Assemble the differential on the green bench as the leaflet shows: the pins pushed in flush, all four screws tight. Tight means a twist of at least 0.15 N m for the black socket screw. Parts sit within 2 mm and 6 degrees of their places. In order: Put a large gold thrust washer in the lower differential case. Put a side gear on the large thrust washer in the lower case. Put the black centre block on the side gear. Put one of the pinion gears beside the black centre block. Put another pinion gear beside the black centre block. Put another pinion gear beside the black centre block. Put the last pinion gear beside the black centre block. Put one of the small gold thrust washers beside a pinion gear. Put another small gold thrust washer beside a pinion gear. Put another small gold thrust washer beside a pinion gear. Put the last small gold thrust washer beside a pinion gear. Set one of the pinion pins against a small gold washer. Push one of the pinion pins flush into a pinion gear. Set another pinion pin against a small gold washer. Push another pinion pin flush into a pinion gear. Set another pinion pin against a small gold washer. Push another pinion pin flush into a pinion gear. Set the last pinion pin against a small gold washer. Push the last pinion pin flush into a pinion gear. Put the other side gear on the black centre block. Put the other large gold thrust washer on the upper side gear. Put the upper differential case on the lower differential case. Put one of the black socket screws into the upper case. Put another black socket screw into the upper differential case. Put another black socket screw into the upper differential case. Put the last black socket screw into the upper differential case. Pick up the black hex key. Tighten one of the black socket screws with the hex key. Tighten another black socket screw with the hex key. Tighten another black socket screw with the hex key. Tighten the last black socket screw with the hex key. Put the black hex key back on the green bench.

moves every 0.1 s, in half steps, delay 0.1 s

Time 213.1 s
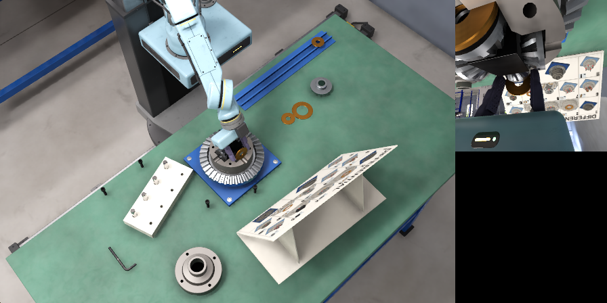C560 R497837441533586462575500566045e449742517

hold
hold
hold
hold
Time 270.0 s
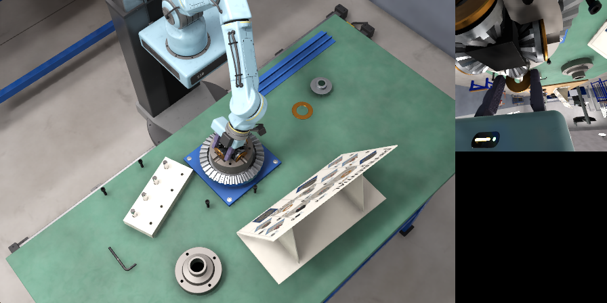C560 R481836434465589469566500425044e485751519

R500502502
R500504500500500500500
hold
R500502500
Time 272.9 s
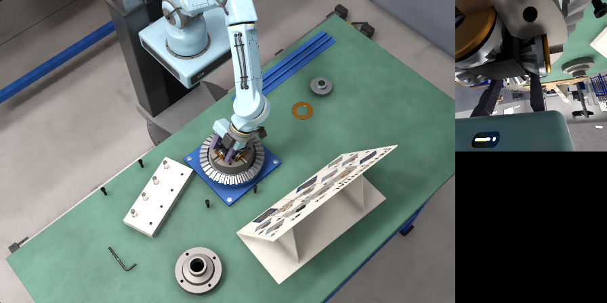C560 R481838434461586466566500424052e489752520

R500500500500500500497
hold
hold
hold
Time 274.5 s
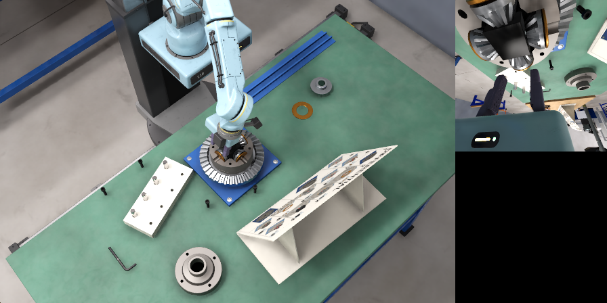C560 R481831435486598488566500425042e473748515

R498498504517500481500
R498498504515500485500
R500498502511500489500
R500498502507500492503
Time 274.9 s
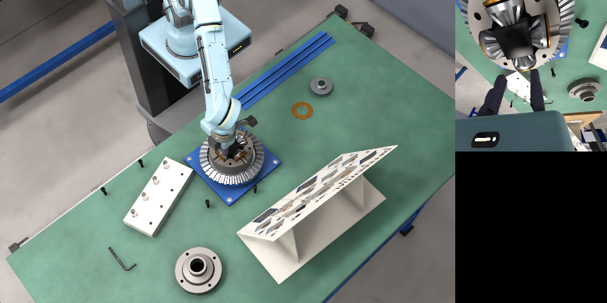C560 R480830436498600499566500425042e467750512

R500500502502500496503
R498500502500500498497
R500500500
hold
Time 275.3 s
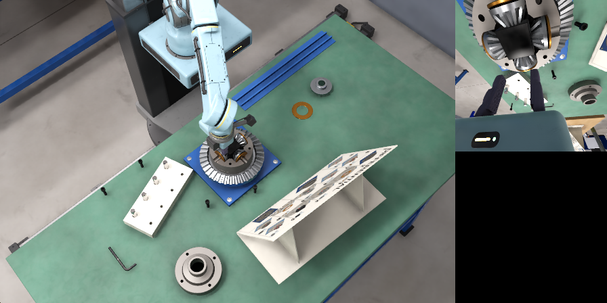C560 R480830436500600500566500425041e467750511

hold
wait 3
R496496500502498500500
R492494499502494498503
R488492499504488498500
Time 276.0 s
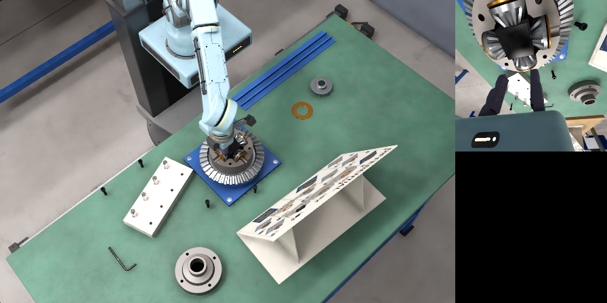C560 R480830436500600500566500425040e466750511

R486488499504484498495
R484486497504482496500
R482482497506478494492
R478484498510476495500
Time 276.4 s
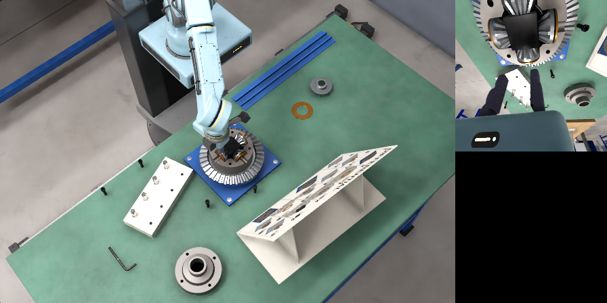C560 R476827436503600504576501435035e462750510

R476488500512474497500
R474496502516474499500
R476502502518476499500
R476506502520478501500
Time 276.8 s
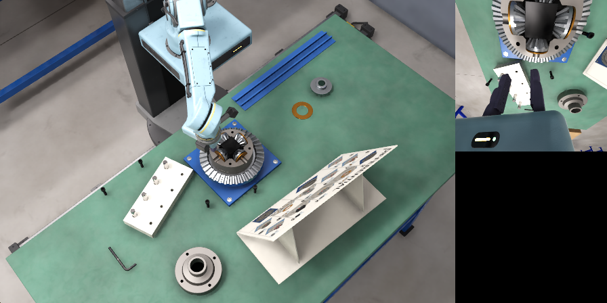C560 R471825436503599515587505451035e458753505

R476506504522478502503
R476508504522476502500
R474508504522476502497
R476508504522478502500
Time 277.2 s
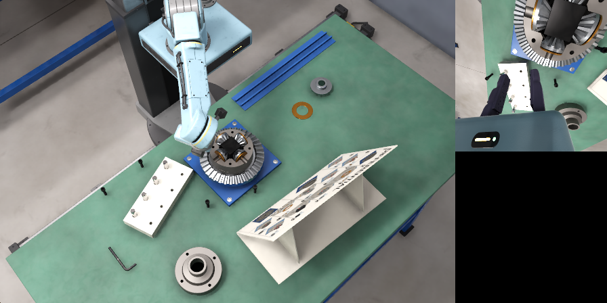C560 R466826437499596529594511467038e457758501

R477508506522478504500
R477506506520478503500
R476506504520476501500
R476508502522476502500
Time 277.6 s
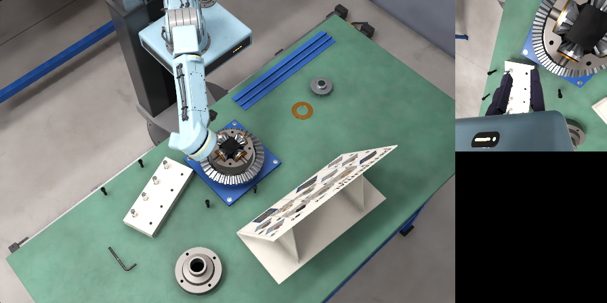C560 R460827438490589545598517488032e456766494

R476508504522478504500
R476508504522478504503
R476506504522476502500
R476508504522476502500
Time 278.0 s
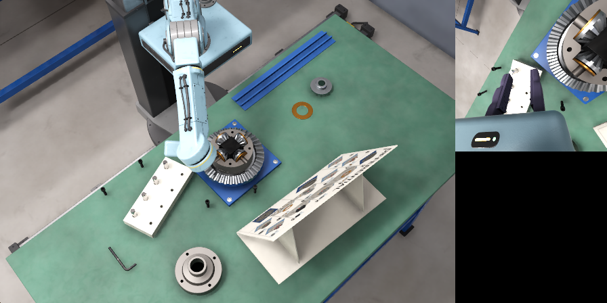C560 R455829439481581555598519506032e457771490

R476508506522476502494
R474508504522476502500
R474506502520478503500
R472504502522478504500
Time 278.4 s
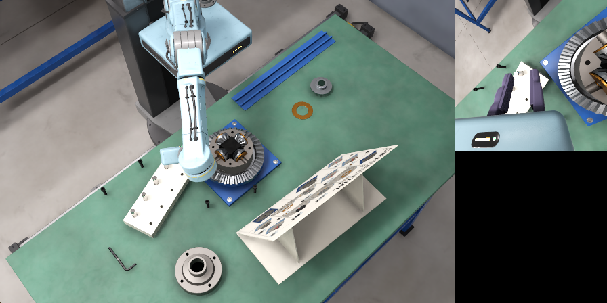C560 R449831440468570564594517529029e459778487

R474504502522476502500
R474506500522476502500
R474504502522476502500
R476504502522476502503
